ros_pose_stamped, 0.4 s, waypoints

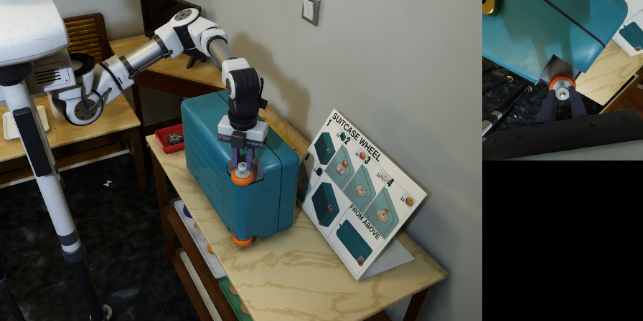R 559 -333 296, 0 0 -100, 71 -71 0, 24. Base. Camera 153 -1120 1006, 36 70 -62, 89 -45 0
pose: {position: {x: 0.5591, y: -0.3326, z: 0.2962}, orientation: {x: 0.924, y: 0.383, z: -0.002, w: 0.001}}
gripper: {position: 0.0237}
base: {forward: 0.0000, left: 0.0000, turn_left: 0.000}

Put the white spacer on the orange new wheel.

pose: {position: {x: 0.5591, y: -0.3326, z: 0.2911}, orientation: {x: 0.923, y: 0.384, z: -0.001, w: 0.001}}
gripper: {position: 0.0000}
